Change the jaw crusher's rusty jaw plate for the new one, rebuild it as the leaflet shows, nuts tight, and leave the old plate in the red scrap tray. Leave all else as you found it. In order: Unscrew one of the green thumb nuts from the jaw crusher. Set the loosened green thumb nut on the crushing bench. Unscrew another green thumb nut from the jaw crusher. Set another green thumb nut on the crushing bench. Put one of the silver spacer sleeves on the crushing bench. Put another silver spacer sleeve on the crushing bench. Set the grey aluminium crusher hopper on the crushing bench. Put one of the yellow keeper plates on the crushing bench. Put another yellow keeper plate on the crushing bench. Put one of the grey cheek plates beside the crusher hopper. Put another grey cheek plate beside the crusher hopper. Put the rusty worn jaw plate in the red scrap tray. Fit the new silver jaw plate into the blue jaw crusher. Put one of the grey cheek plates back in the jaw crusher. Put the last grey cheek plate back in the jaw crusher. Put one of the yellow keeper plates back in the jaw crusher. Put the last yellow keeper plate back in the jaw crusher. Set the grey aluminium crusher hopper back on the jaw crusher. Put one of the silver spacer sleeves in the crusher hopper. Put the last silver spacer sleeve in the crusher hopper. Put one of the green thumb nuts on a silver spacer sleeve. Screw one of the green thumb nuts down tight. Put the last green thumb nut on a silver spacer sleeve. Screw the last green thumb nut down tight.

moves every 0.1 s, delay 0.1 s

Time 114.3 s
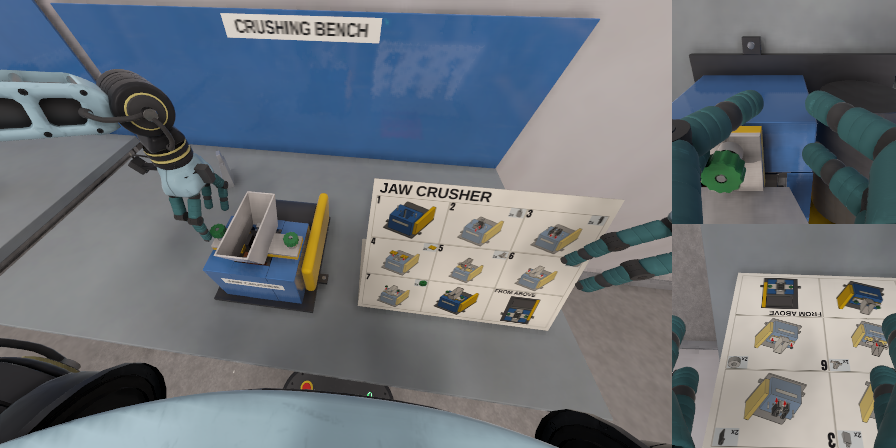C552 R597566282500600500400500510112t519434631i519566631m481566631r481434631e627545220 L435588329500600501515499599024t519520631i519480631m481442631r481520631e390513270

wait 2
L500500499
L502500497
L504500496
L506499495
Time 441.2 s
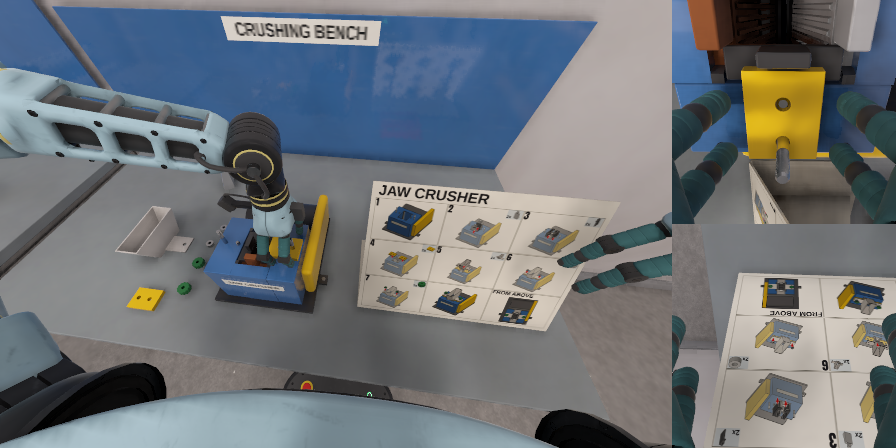C552 R597567282500600500400500510112t519434631i519566631m481566631r481434631e626545219 L475595313500600500514500599062t518539631i519461631m481462631r481538631e405517292

L498503499
L498503499
L498503499
L499504499
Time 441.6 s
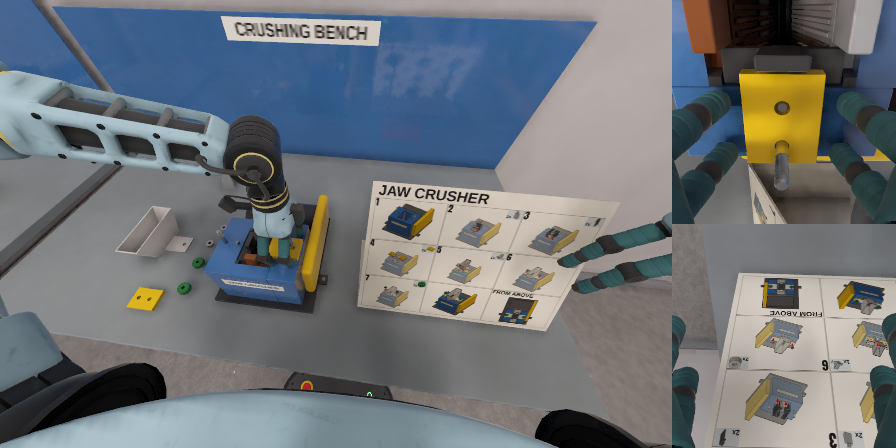C552 R597567282500600500400500510112t519434631i519566631m481566631r481434631e626545219 L475596313500600501514499599062t518539631i519461631m481462631r481538631e405518292

L499504499
L499504499
L499500499i500501501m500500501
hold
hold
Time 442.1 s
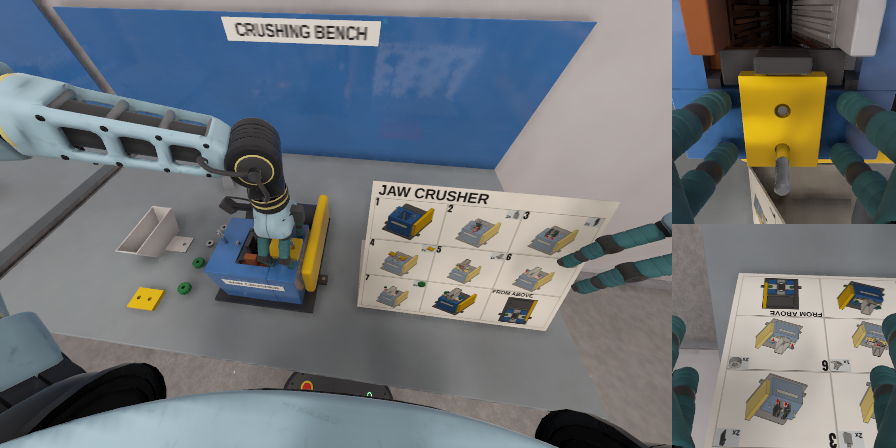C552 R597567282500600500400500510112t519434631i519566631m481566631r481434631e626545219 L475597313500600500514500599061t518539631i519461631m481462631r481539631e405518293

hold
Li500501500
hold
Lt500492501i500507500m500507500r500493501
Lt500488501i500512500m500512500r500488501
Lt500488500i500512500r500488500
Lt500496499i500507499m500506499r500493499
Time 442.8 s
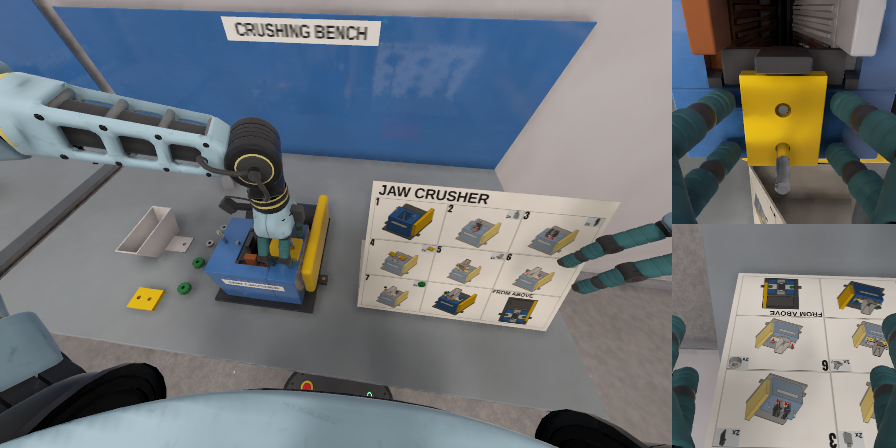C552 R597567282500600500400500510112t519434631i519566631m481566631r481434631e626545219 L475596313500600500514500599047t518530631i519468631m481468631r481532632e405518293

Lt500492498i500514497m500513497r500487497
Lt500486496i500523494m500522494r500479494
Lt500485496i500524493m500523493r500478493
hold
Lr500479494
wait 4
L500498500
L500496500
L500493500
